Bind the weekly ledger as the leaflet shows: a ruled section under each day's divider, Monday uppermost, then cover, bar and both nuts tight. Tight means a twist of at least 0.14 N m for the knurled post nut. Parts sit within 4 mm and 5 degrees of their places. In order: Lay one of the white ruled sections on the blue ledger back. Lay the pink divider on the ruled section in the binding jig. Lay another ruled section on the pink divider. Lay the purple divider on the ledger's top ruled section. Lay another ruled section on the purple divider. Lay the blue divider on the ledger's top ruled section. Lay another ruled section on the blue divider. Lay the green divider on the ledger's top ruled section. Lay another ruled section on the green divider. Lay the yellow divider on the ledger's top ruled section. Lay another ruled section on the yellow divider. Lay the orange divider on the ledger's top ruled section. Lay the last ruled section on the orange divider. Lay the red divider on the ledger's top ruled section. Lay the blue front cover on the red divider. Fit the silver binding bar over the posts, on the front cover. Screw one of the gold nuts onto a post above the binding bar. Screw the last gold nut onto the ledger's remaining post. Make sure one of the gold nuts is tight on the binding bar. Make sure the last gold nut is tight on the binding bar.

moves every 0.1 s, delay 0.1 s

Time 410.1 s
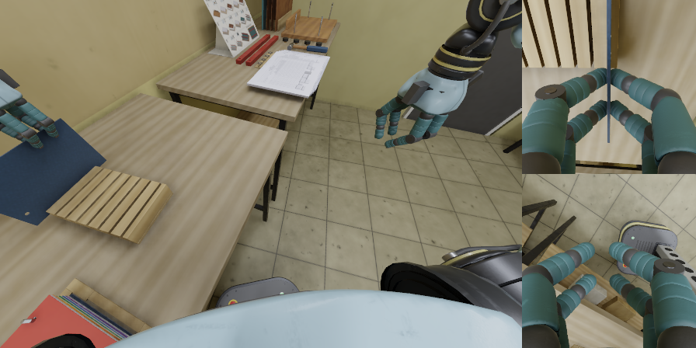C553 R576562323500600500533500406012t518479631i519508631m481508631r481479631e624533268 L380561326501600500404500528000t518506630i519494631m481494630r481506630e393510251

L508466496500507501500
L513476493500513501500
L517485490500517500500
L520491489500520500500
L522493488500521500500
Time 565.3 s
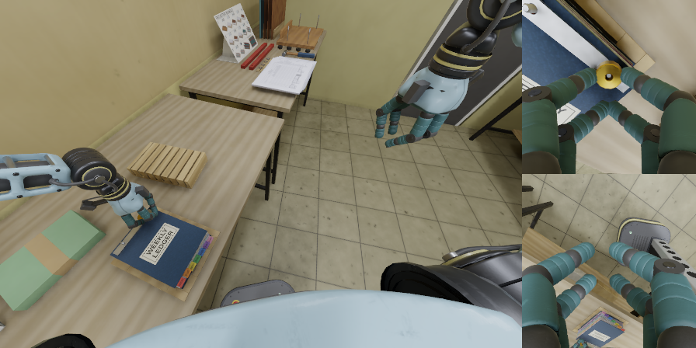C553 R576561323500600500533500406012t518479631i519508631m481508631r481479631e624532268 L417622305500600500466500594019t520517630i519482630m481495630r481505630e386522252

L499501498500508500500t498478490i501535479
L500501497500513500500i501535479
L500501497500517500500i501535479
L500501496500519500500i501535479
L500501496500521500500i502535479
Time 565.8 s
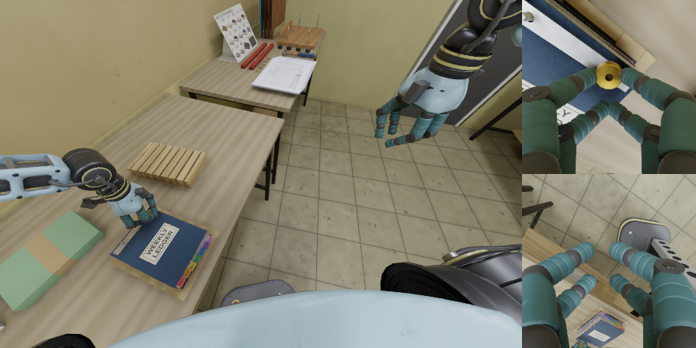C553 R576561323500600500533500406012t518479631i519508631m481508631r481479631e623532268 L417622305500600500478500598019t519517630i519482630m481495630r481505630e385523251

L500500497500521500500i502535479e496506496
L502500497500521500500i502535479
L502500496500521500500i502535479
L503500496500521499500i502535479
L502500496500521499500i502535479
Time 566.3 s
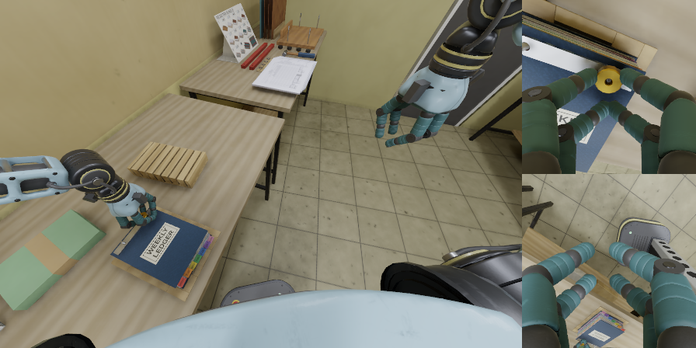C553 R576561323500600500533500406012t518479631i519508631m481508631r481479631e624532268 L417622304500600500506500600018t519516630i519483630m481495630r481505630e385524250

L503499496500521499500i502535479
L504499496500521500500i502534479
L505499496500521500500i502534479
L505499495500521500500i502534479
L505499495500521500500t499482492i502534479
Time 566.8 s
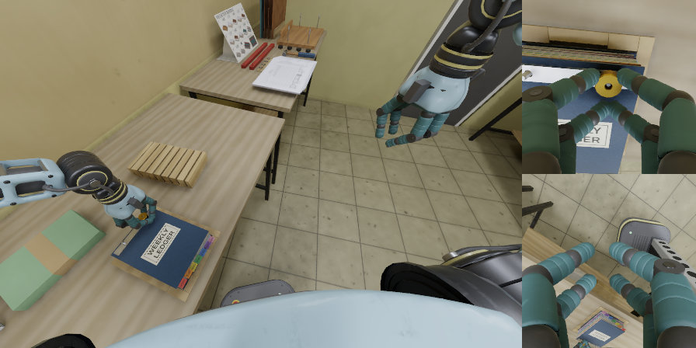C553 R576561323501600500533500406012t518479631i519508631m481508631r481479631e625532268 L417622303500600500533500594013t519514629i519484630m481495630r481505630e384525248

L506499494500521500500t499481490i500531481
L507499493500521500500
L507498493500520500500
L507498493500520499500
L507498493500517499500
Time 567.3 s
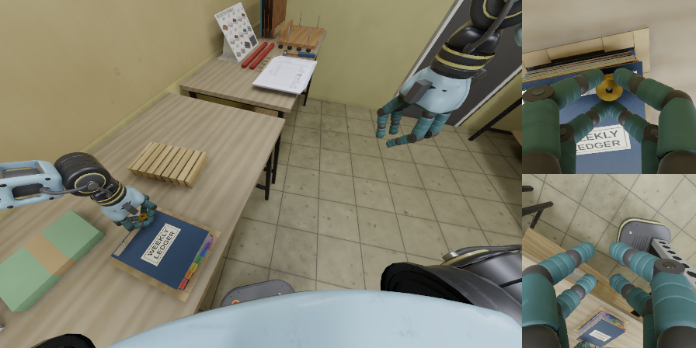C553 R576561323501600500533500406012t518479631i519508631m481508631r481479631e625533267 L416622302499600500558500581006t520510627i519488628m481495630r481505630e384525246

L507499492499514499500t499488494i500525485
L508499492499509500500
hold
hold
hold
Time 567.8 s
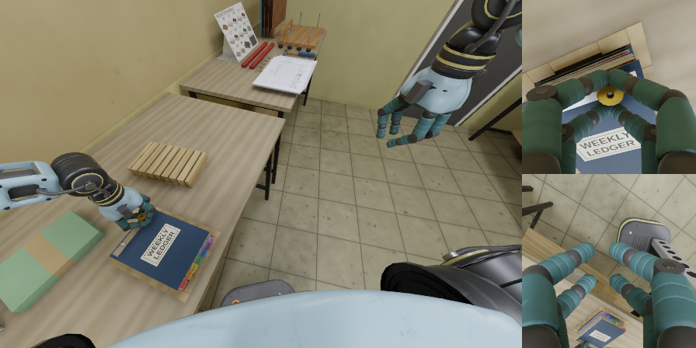C553 R577561322501600500533500406012t518479631i519508631m481508631r481479631e626533267 L416622302500600500570500572000t520506625i519493626m481495630r481505630e384526245

hold
Lt500513501i500493500m500495500r500505500
Lt500511499i500494499m500493500r500507500
Lt499510498i500494499m500493500r500507500
Lt499510497i500494498m500491501r500509501
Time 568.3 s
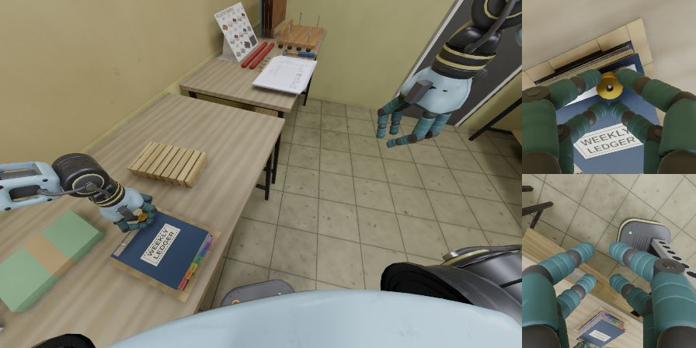C553 R576561322500600500533500406012t518479631i519508631m481508631r481479631e625533268 L416622301500600500570500571019t520518625i519482628m481490630r481510630e383526245

Lt499513499i500495498m500491501r500509501
Lt500509502i500495498m500490501r500510501
Lt500500503i500494499m500490501r500510501
Lt500497503i500491501m500490500r500510500
Lt500499504i500496503
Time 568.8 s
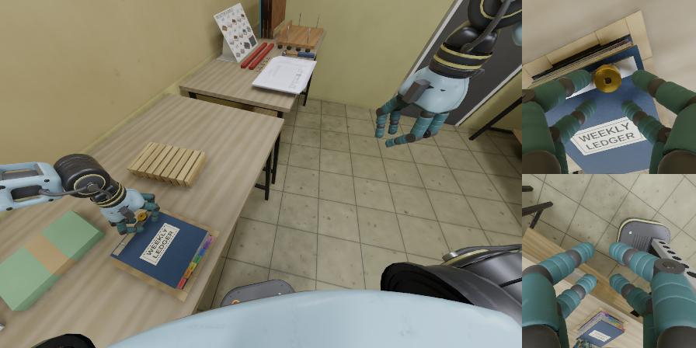C553 R576561323500600500533500406012t518479631i519508631m481508631r481479631e624532268 L416622301500600500570500571036t519526627i519474626m481476631r481524631e383526246

Lt500502504i500500503
Lt500503503i500502502m500498500r500502500
Li500500502
Lt500502500i500498502
Lt500501500
L500500498500502500500
L500500497500504500500i500499501
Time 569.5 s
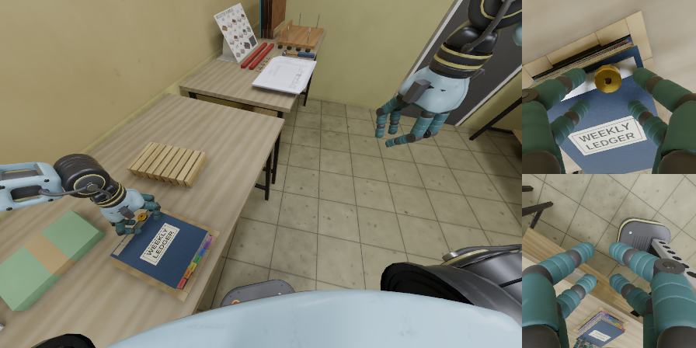C553 R576561323500600500533500406012t518479631i519508631m481508631r481479631e624532268 L416622301500600500570500571043t519529631i519471630m481472631r481528631e382526246

L501500496500507500500
L501500495500509500500
L501500495500508500500
hold
hold
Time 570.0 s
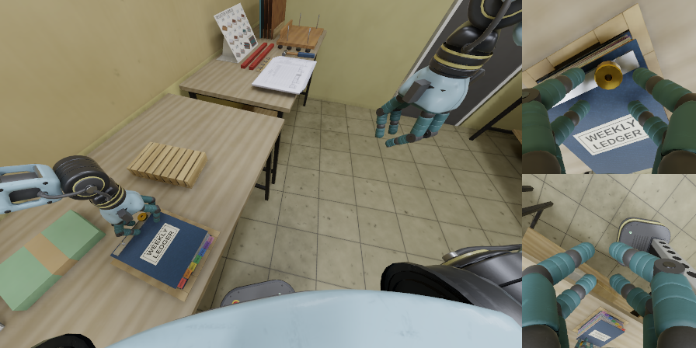C553 R576561323500600500533500406012t518479631i519508631m481508631r481479631e624532268 L417622300500600500577500564044t519529631i519470631m481472631r481528631e382526245

hold
hold
Lt499487500i500508501
Li500507501
Lt500490500i500507501
Li500508500
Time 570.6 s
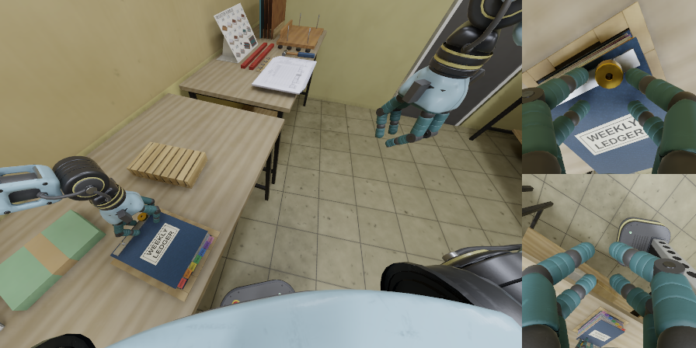C553 R576561323500600500533500406012t518479631i519508631m481508631r481479631e624532268 L417622300500600500577500564028t518519631i519476632m481472631r481528631e382526245

Lt500495500i500509500
Lt500494500i500509500
Lt500493499i500509499
Lt500491498i500510498
Lt500491497i500510498
Lt500490495
Lt500490494
hold
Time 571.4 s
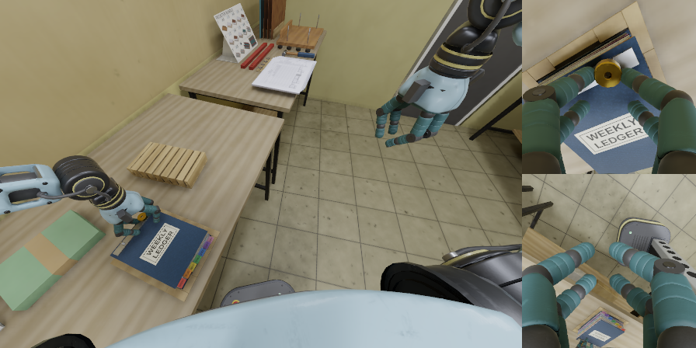C553 R576561323500600500533500406012t518479631i519508631m481508631r481479631e623532268 L417622300499600499577501564021t518517630i519480633m481472631r481528631e382526245

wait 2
L499501498501502499500
L498501498501504499500
L498501498501506499500
L498501498500508499500
L497501498500510499500
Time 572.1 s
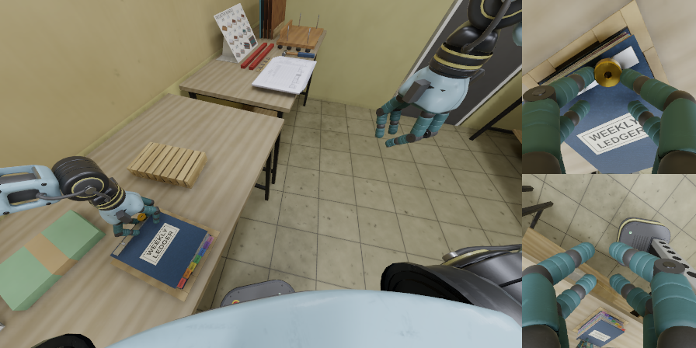C553 R576561323500600500533500406012t518479631i519508631m481508631r481479631e623532268 L417622300500600500581500559020t518517630i519480633m481472631r481528631e382526245

L497501498500511500500
L497501498500511500500
L497501498500511500500
L497500499500510499500
L497500499501508499500
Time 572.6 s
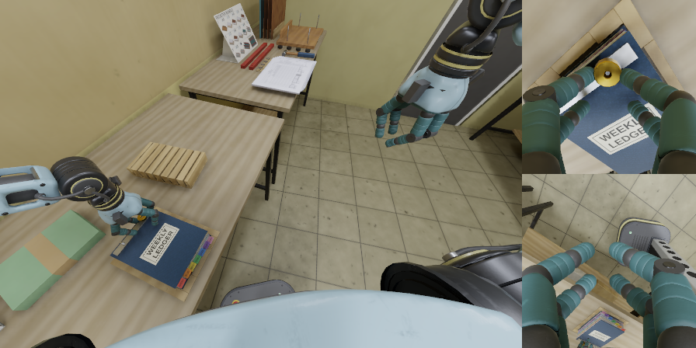C553 R576561323500600500533500406012t518479631i519508631m481508631r481479631e623532268 L416622299500600499588501547020t519516630i519480634m481472631r481528631e381527244

hold
hold
L499500499500501500500t500501502
Lt500501503
Lt499500504
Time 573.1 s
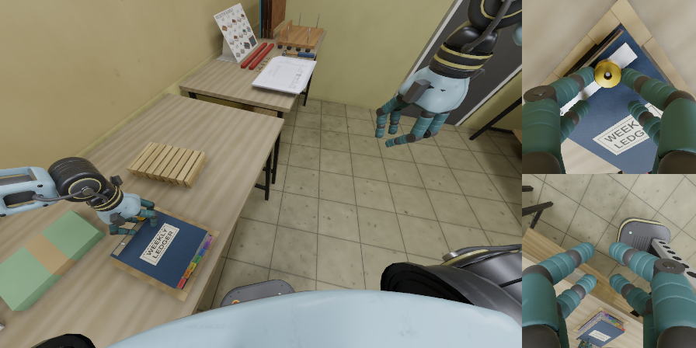C553 R576561323500600500533500406012t518479631i519508631m481508631r481479631e624532268 L416622299500600500590500543022t519519632i519481634m481472631r481528631e381527244

Lt499498502
Lt500515499i500490500
Lt501508496i500491500
Lt501508496i500491500
Lt500504498i500493499
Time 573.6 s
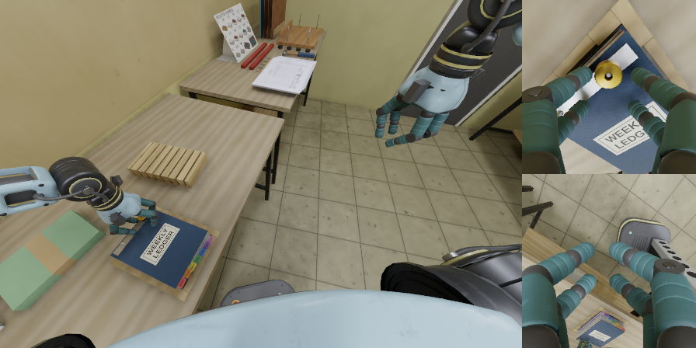C553 R576561323500600500533500406012t518479631i519508631m481508631r481479631e624532268 L416622300500600500590500543038t519528631i519474634m481472631r481528631e381527244

Lt500501500i500497498
Lt500499501i500499498
hold
hold
Lt500499500
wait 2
L500493498
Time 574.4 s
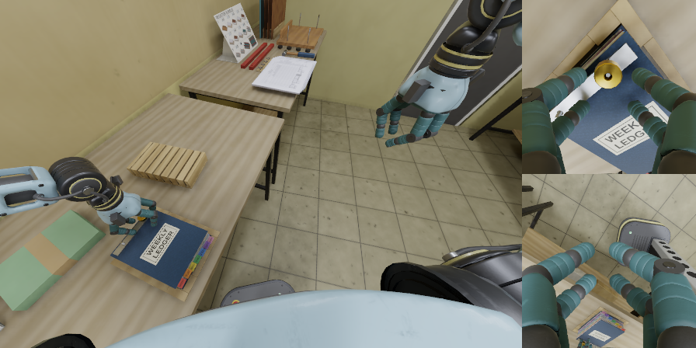C553 R576561323500600500533500406012t518479631i519508631m481508631r481479631e624532268 L416622300500600500590500543041t519529631i519471631m481472631r481528631e381527244

L499486498500499500500
L496476498500496500500
L491470497500493500500
L484469496500488500500
L477471494500483500500e492512470
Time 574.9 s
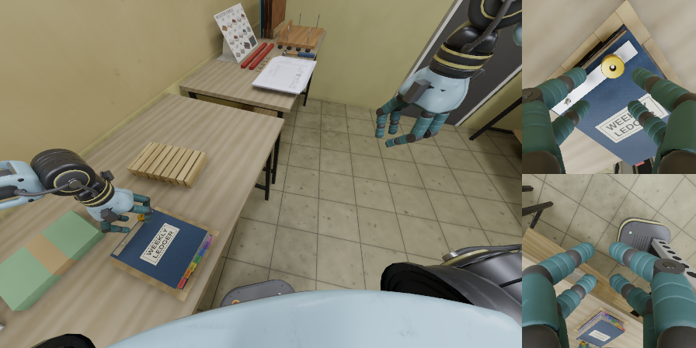C553 R576561323500600500533500406012t518479631i519508631m481508631r481479631e624532268 L413613299500600500587500549041t519529631i519471631m481472631r481528631e380527237

L473475493500479500500
L471478492500478500500
L471480493499477500500
L471481493499477501500
L471481493499476501500e497517482
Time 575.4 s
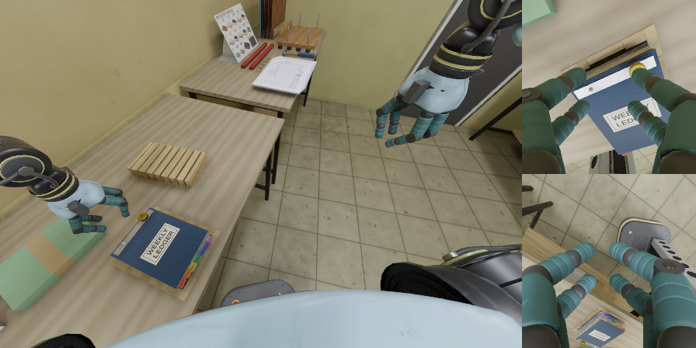C553 R576561323500600500533500406012t518479631i519508631m481508631r481479631e624532268 L403604297501600501569499572041t519529631i519471631m481472631r481528631e377536226

L471481493499476501500e500504484
L470480492499476500500
L470480491499476500500
L469479491500476501500
L469479492500477501500
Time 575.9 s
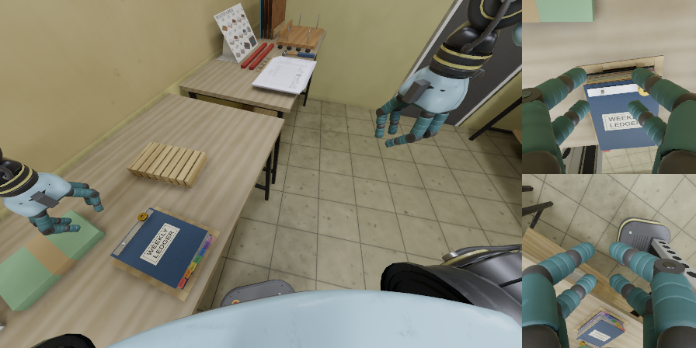C553 R576561323500600500533500406012t518479631i519508631m481508631r481479631e624532268 L391596295501600500543499591041t519529631i519471631m481472631r481528631e378533219

L469479493500477501500
L469480493500477500500
L469480493499476500500
L469481493499477500500
L470480493499477500500
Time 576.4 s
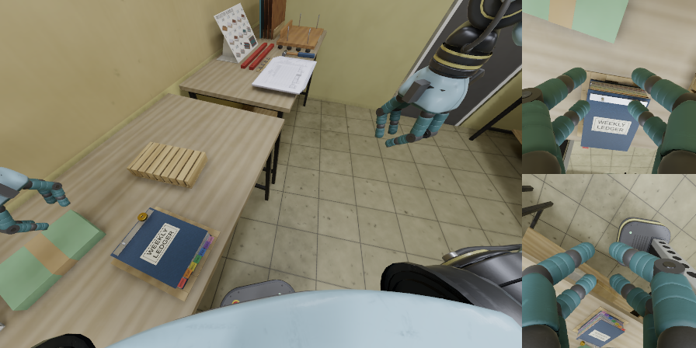C553 R576561323500600500533500406012t518479631i519508631m481508631r481479631e624532268 L378588292501600500512500599041t519529631i519471631m481472631r481528631e380527216

L471480493500477501500
L470479492500477501500
L469479492500477501500
L469480493500477500500
L470480494500476500500
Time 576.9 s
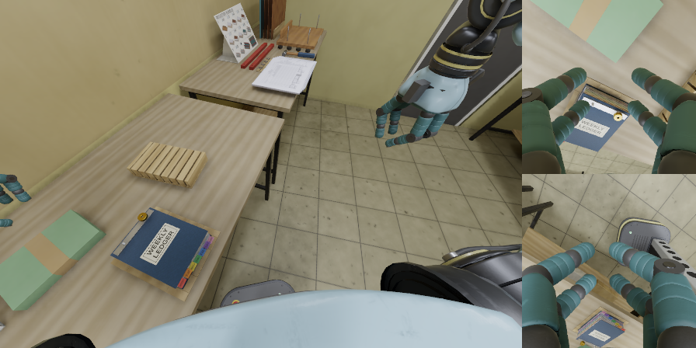C553 R576561323500600500533500406012t518479631i519508631m481508631r481479631e624532268 L366581290501600500480500598041t519529631i519471631m481472631r481528631e382524215

L471480494500476500500
L471480494500477501500
L471480493500477501500
L471480493500477501500
L470480492500477500500
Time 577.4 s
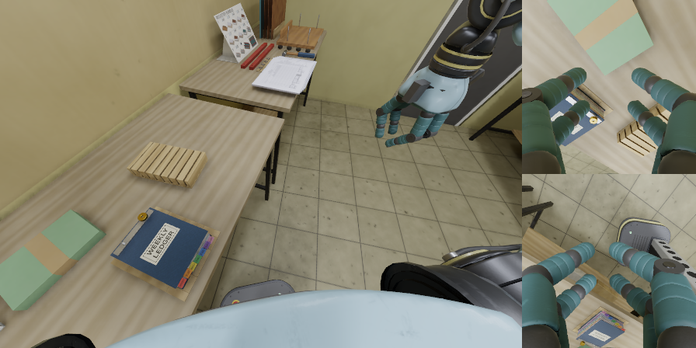C553 R576561323500600500533500406012t518479631i519508631m481508631r481479631e624532268 L354573287501600501450500586041t519529631i519471631m481472631r481528631e382522216

L470480492500477500500
L469480492500477501500
L471480493500477501500
L472480494500477501500
L474481494500479501500
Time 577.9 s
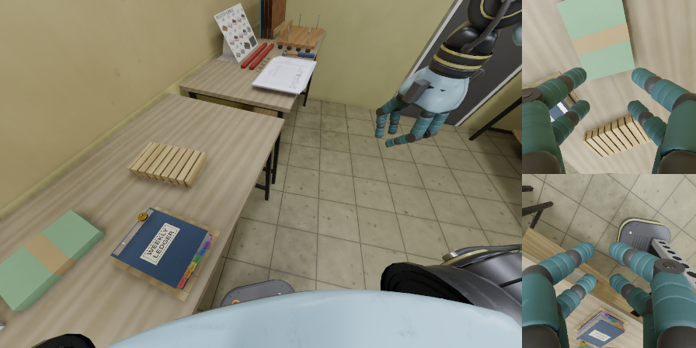C553 R576561323500600500533500406012t518479631i519508631m481508631r481479631e624532268 L342565285501600501425500566041t519529631i519471631m481472631r481528631e383519221

L479484495500483501500
L485488496500488500500
L491492497500492500500
hold
hold
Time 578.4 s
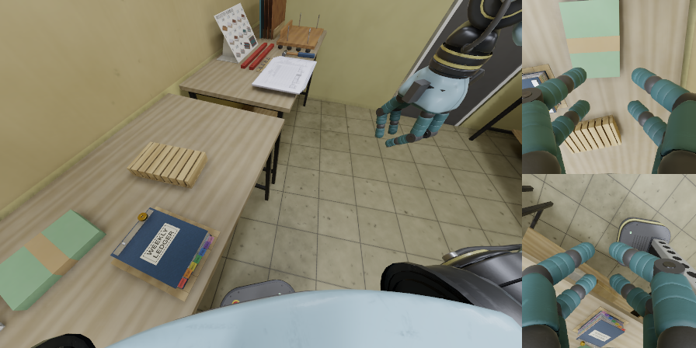C553 R576561323500600500533500406012t518479631i519508631m481508631r481479631e624532268 L336561284501600501415501552041t519529631i519471631m481472631r481528631e384517225

L501499499500500501500
hold
hold
hold
B500503502
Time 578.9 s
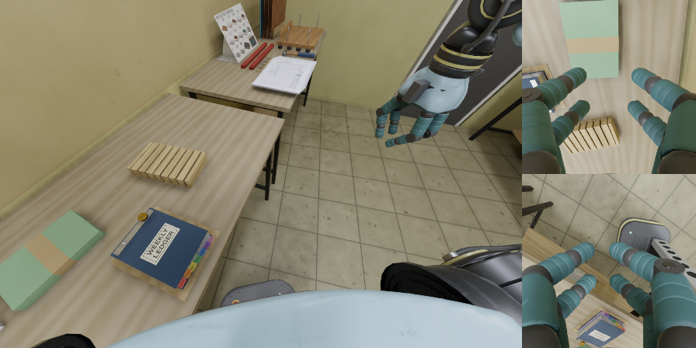C553 R576561323500600500533500406012t518479631i519508631m481508631r481479631e624532268 L336561284500600501415500552041t519529631i519471631m481472631r481528631e384517225

B501513507
B502527513
B503540520
B504550525
B504556529
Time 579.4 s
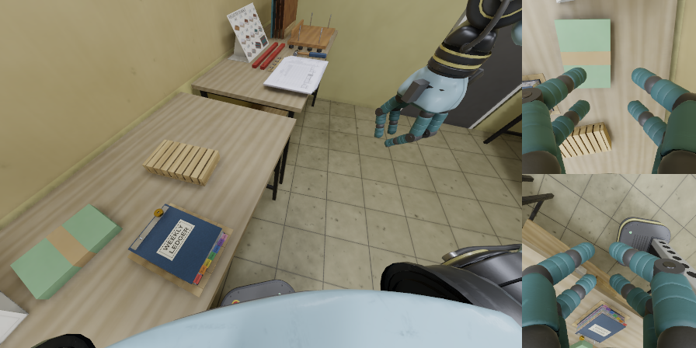C553 R575561323500600500533500406012t518479631i519508631m481508631r481479631e622531268 L335560283500600501415500552041t519529631i519471631m481472631r481528631e382517225

B504557529
B503554527
B503547524
B502536519
B502522512
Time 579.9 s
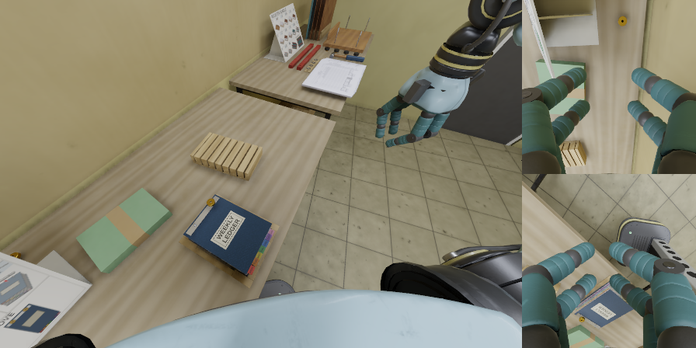C553 R576561323501600500533500406012t518479631i519508631m481508631r481479631e626532269 L337561284501600501415500552041t519529631i519471631m481472631r481528631e385517225

hold
hold
hold
hold
hold
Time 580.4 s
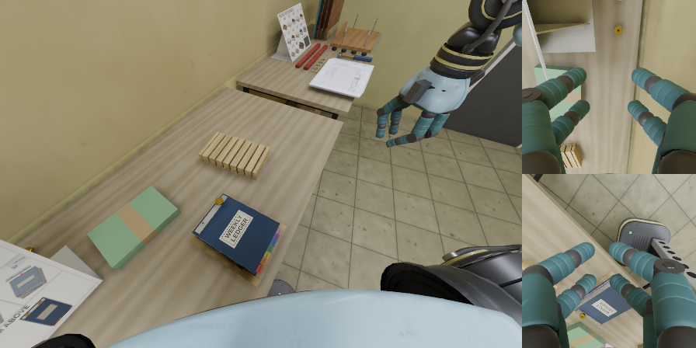C553 R576561323500600500533500406012t518479631i519508631m481508631r481479631e623532268 L336560284500600501415500552041t519529631i519471631m481472631r481528631e382517224

hold
hold
hold
hold
L500504500
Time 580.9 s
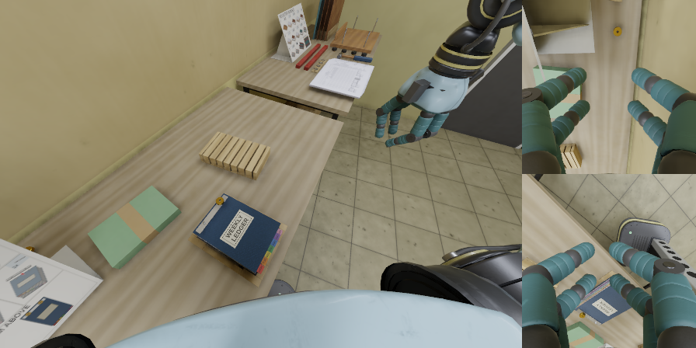C553 R576561323500600500533500406012t518479631i519508631m481508631r481479631e624532268 L336561284500600501415500552041t519529631i519471631m481472631r481528631e384517225

L496513502
L491526504
L487537506500501500500
L487548506
L489556504
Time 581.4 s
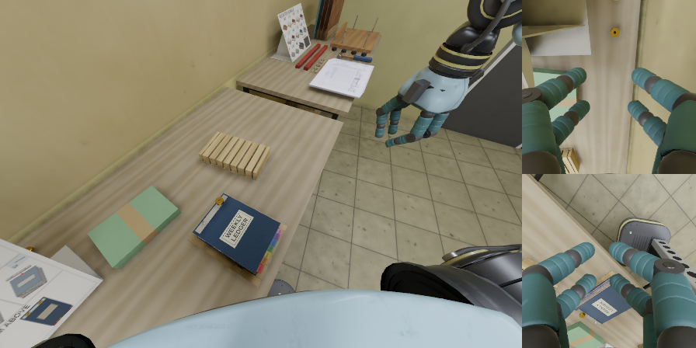C553 R576561323500600500533500406012t518479631i519508631m481508631r481479631e624532268 L333571286501600500415500553041t519529631i519471631m481472631r481528631e382521227

L493560501
L496562499
L499564498
L500565499
L500566499
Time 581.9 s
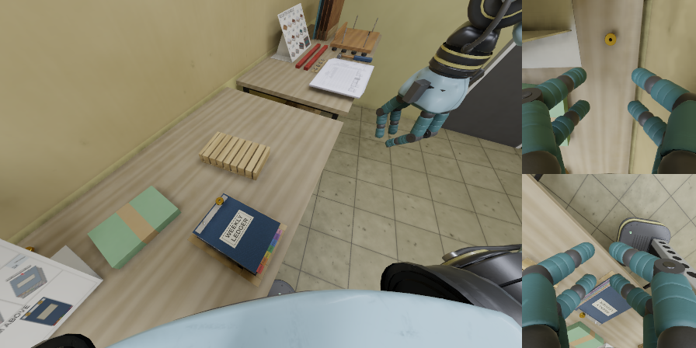C553 R576561323500600500533500406012t518479631i519508631m481508631r481479631e624532268 L331596286501600500415500553041t519529631i519471631m481472631r481528631e378530228

L500564499
L500561499
L500556500
L500546500
L500533500
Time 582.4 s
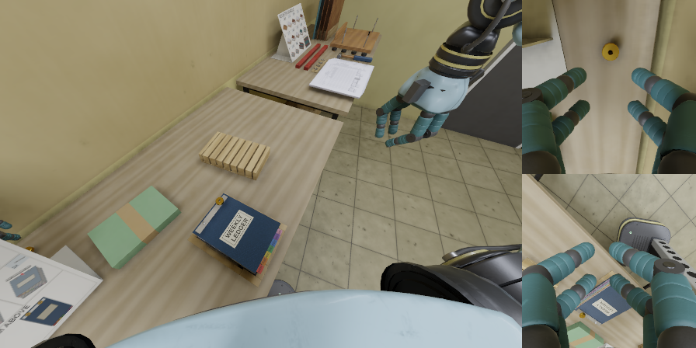C553 R576561323500600500533500406012t518479631i519508631m481508631r481479631e624532268 L331620286501600500415501553041t519529631i519471631m481472631r481528631e377538232

L500519500
hold
L501502499
hold
hold
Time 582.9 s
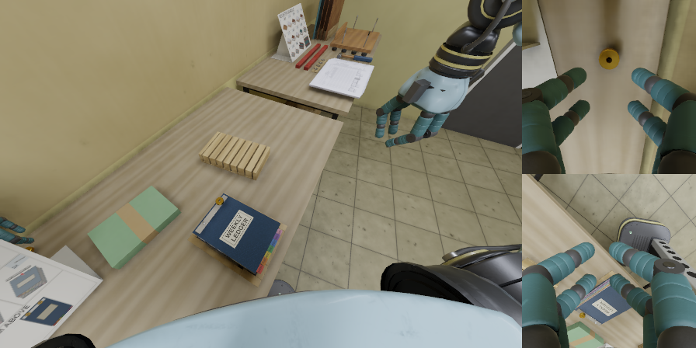C553 R576561323500600500533500406012t518479631i519508631m481508631r481479631e624532268 L330625286500600500415500553041t519529631i519471631m481472631r481528631e377539234

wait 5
L502499499
Le503490509
Le505483516
Le507479522
Le508480523
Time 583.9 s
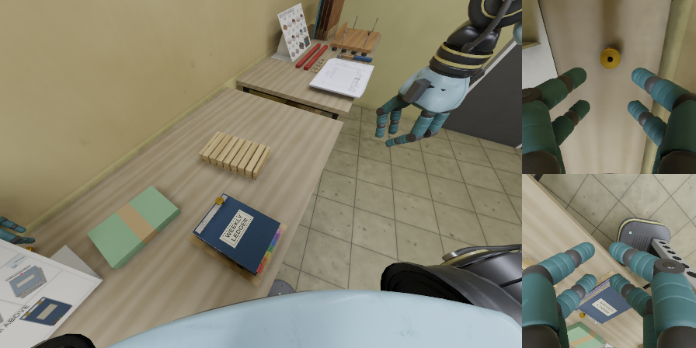C553 R576561323500600500533500406012t518479631i519508631m481508631r481479631e624532268 L331625287500600501415500553041t519529631i519471631m481472631r481528631e378535237

L500498499
hold
hold
hold
hold
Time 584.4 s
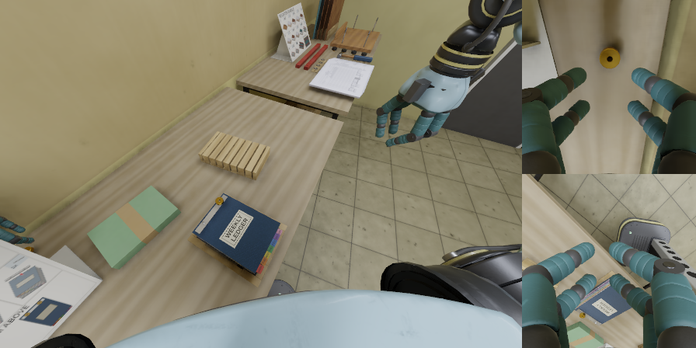C553 R576561323500600500533500406012t518479631i519508631m481508631r481479631e624532268 L331624286500600501415500553041t519529631i519471631m481472631r481528631e379532241

hold
L501502499500498500500
L501506499500496500500
L499512500500492500500
L498518500500489500500
L498523501500488500500
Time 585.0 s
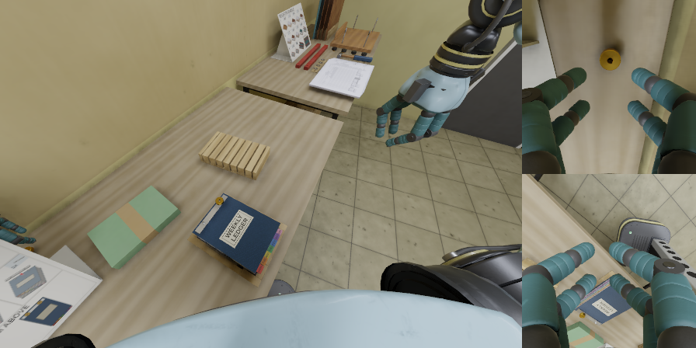C553 R576561323500600500533500406012t518479631i519508631m481508631r481479631e624532268 L330627287500600500413500549041t519529631i519471631m481472631r481528631e379534243

L498525500500489500500
L499521500
L500515500
L501508500
hold
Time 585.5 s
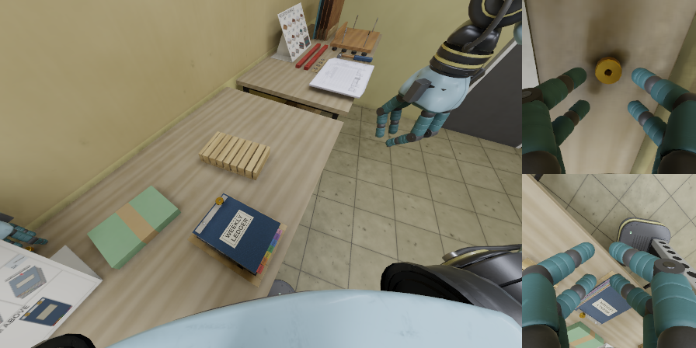C553 R576561323500600500533500406012t518479631i519508631m481508631r481479631e624532268 L330635287501600500408501538041t519529631i519471631m481472631r481528631e379539246

hold
hold
L500500498
hold
L500501498
hold
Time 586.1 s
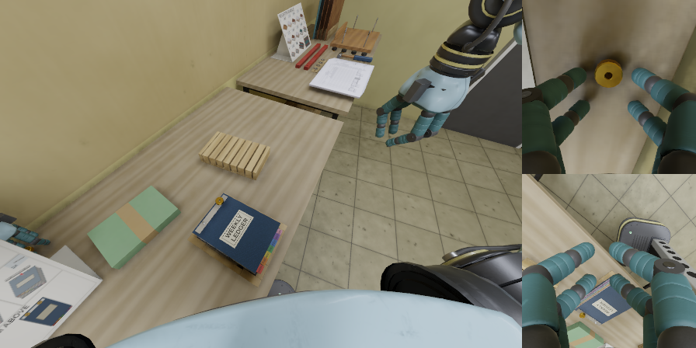C553 R576561323500600500533500406012t518479631i519508631m481508631r481479631e624532268 L330636287500600500408500538041t519529631i519471631m481472631r481528631e379540246

hold
hold
Lt500491500i500508500
Lt500488500i500509500
Li500509500
Li500509500
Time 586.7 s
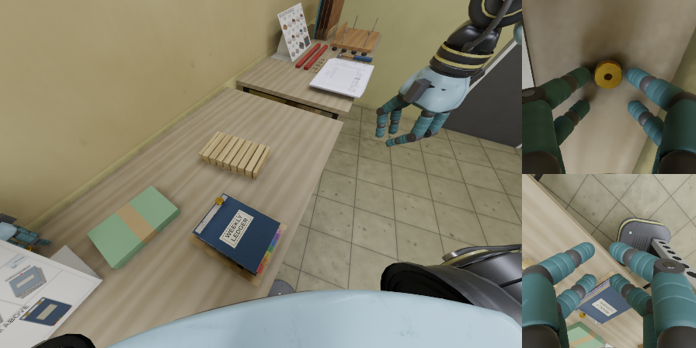C553 R576561323500600500533500406012t518479631i519508631m481508631r481479631e624532268 L329636287500600500408500538026t519519631i519478632m481472631r481528631e379540246

Lt500497499i500509499
Lt499496499i500510499
L500499499t499494499i500510498
Lt499492498
Lt500491498
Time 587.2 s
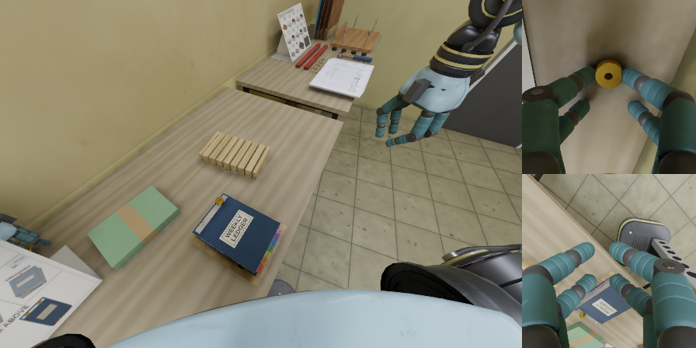C553 R576561323500600500533500406012t518479631i519508631m481508631r481479631e624532268 L329636287500600500408500538022t518518632i519481633m481472631r481528631e379540246

Lt501490497
hold
hold
L501498499
L501495499
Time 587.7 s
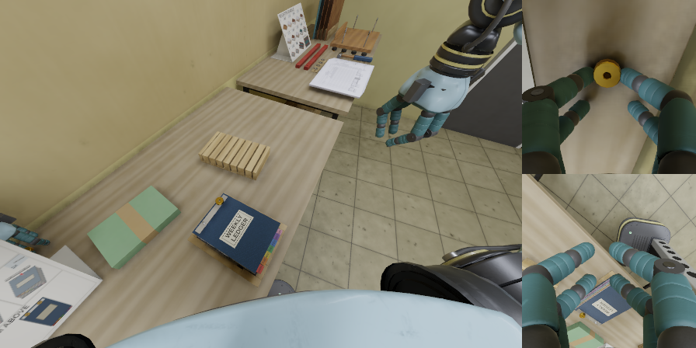C553 R576561323500600500533500406012t518479631i519508631m481508631r481479631e624532268 L329636287500600500408500538021t519516632i519480633m481472631r481528631e379540246

L501491499
L501486499
L501483498
L501482499500499500500
L501484499
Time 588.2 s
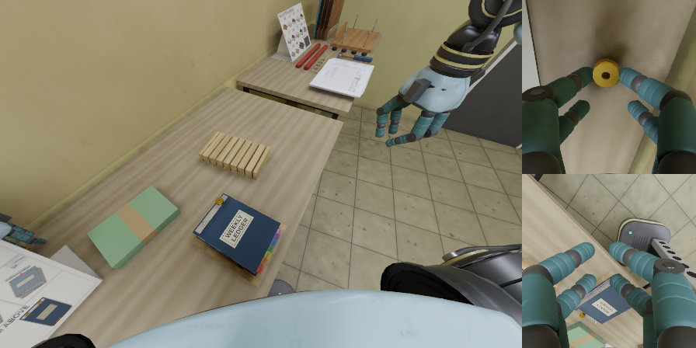C553 R576561323500600500533500406012t518479631i519508631m481508631r481479631e624532268 L329632287500600501408500538021t519516631i519479633m481472631r481528631e379537244

L501488499
hold
hold
hold
hold
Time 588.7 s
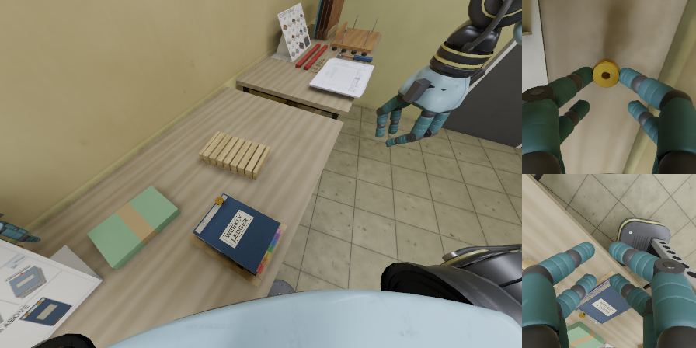C553 R576561323500600500533500406012t518479631i519508631m481508631r481479631e624532268 L329629287500600500407500538021t519516631i519479633m481472631r481528631e379535244

L502491499
L503482499
L504466499
L504453499
L504441498
L503435498
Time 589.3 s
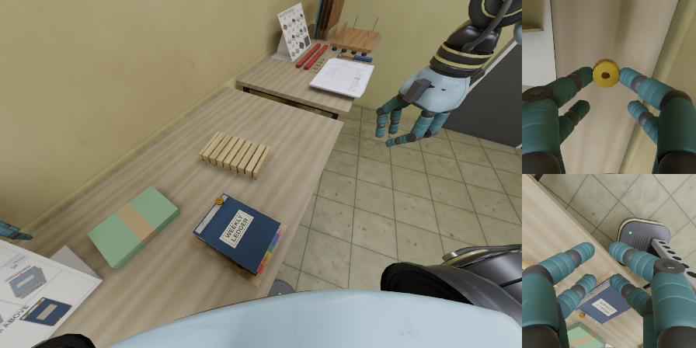C553 R576561323500600500533500406012t518479631i519508631m481508631r481479631e624532268 L330618287500600501407500538021t519516631i519479633m481472631r481528631e381527240

L503431498
L502429498
L502428499
L502428499
L505428499499497500500
